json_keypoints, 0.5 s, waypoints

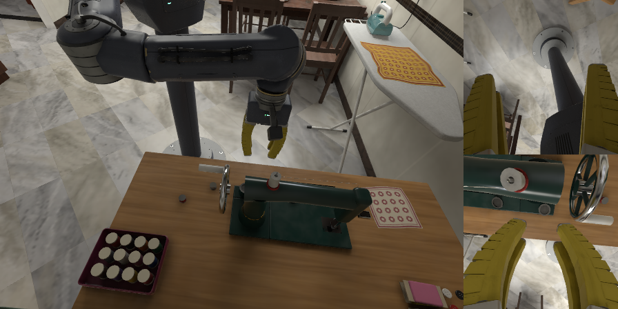R 711 -288 273, 7 -9 -99, -81 -58 0, 41. L 362 -49 493, 0 0 -100, -47 -88 0, 110. Camera 878 -619 698, -39 49 -78, 75 66 5
{"right": {"points": [703.3, -277.6, 392.5, 736.4, -270.1, 273.3, 686.3, -305.8, 273.0]}, "left": {"points": [362.3, -48.5, 613.3, 331.5, -106.2, 493.5, 392.7, 8.6, 493.1]}}

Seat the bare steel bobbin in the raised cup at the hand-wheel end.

{"right": {"points": [571.9, -268.8, 232.9, 619.4, -283.5, 119.7, 570.6, -318.4, 119.6]}, "left": {"points": [362.2, -48.7, 613.4, 331.4, -106.3, 493.5, 392.6, 8.6, 493.3]}}
